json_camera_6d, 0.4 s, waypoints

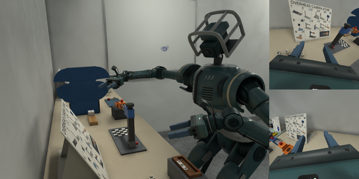R -185 -15 1348, -60 37 -71, -78 -7 62, 65. L 140 155 809, -91 28 29, 24 -21 95, 65. Base. Camera 526, -3 -98 -22
{"right": {"position": [-0.185, -0.015, 1.348], "rotation": [-0.178, -0.928, -0.328, -0.779, -0.071, 0.623], "gripper": 0.065}, "left": {"position": [0.140, 0.155, 0.809], "rotation": [-0.326, -0.936, -0.130, 0.238, -0.215, 0.947], "gripper": 0.065}, "base": [0.000, 0.000, 0.000]}

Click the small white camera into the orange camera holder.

{"right": {"position": [-0.232, 0.060, 1.432], "rotation": [-0.491, -0.754, -0.435, -0.575, -0.095, 0.813], "gripper": 0.065}, "left": {"position": [0.140, 0.156, 0.809], "rotation": [-0.326, -0.936, -0.130, 0.238, -0.215, 0.947], "gripper": 0.065}, "base": [0.000, 0.000, 0.000]}
